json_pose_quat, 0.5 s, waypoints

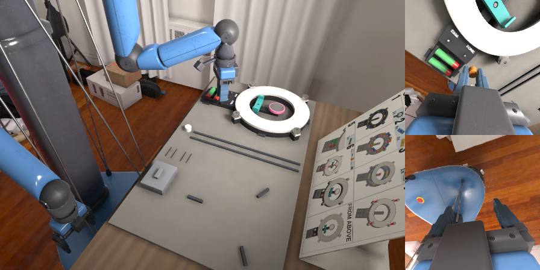R 136 -214 554, 0 0 -100, 0 -100 0, 94. L 359 335 835, 2 0 -100, 64 -77 1, 20. Base. Camera 658 -408 1393, -32 65 -69, 88 47 3
{"right": {"position": [0.136, -0.214, 0.554], "rotation": [0.000, -1.000, 0.000, 0.000], "gripper": 0.094}, "left": {"position": [0.359, 0.335, 0.835], "rotation": [0.002, 0.941, 0.337, 0.010], "gripper": 0.020}, "base": [0.000, 0.000, 0.000]}

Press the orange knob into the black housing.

{"right": {"position": [0.136, -0.214, 0.553]}, "left": {"position": [0.368, 0.371, 0.827], "rotation": [0.001, 0.954, 0.301, -0.001], "gripper": 0.000}}
